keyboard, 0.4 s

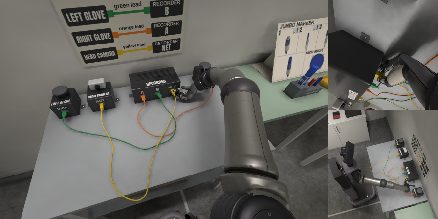R 52 524 562, -99 9 9, 7 99 -13, 7, tips 4 29 103, 20 48 106, 3 50 106, -8 36 47. Base. Head -26 50. Camera 569, 0 76 65, 100 0 0

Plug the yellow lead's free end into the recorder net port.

> d2 f2 s10 x7
